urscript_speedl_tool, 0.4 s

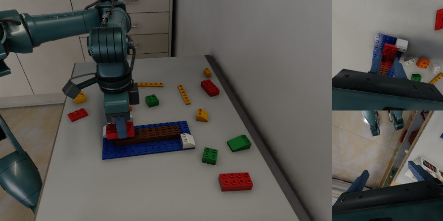R -390 178 102, 0 100 0, 73 0 68, 110. L -97 400 393, 1 100 0, -17 0 99, 30. Base. Camera 463, 1 66 75, 100 -2 0

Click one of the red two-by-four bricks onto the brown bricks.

speedl(in_tool([0.000, 0.000, 0.000, 0.00, 0.00, 0.00]), a=5) # right
rq_move(0) # right
speedl(in_tool([-0.001, 0.002, 0.015, 0.00, 0.00, 0.01]), a=5) # left
rq_move(205) # left
set_base([0.000, 0.000, 0.000])
